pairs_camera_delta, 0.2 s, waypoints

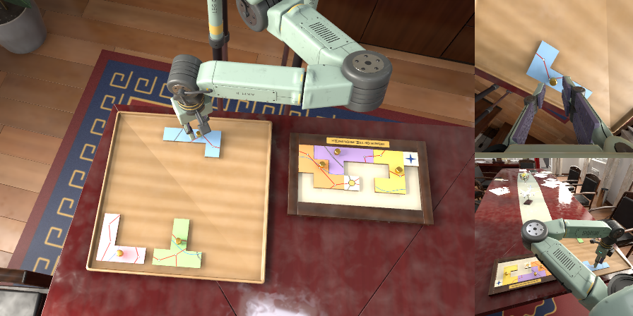R -107 -82 1081, 0 36 93, -90 41 -15, 30. Base. Camera 1050, 0 -36 -93

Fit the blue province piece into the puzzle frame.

position x=+0 y=+1 z=+2 rotation rx=-0.1 ry=-0.2 rz=+0.1 | base forward=+0 left=+0 turn_left=+0.0
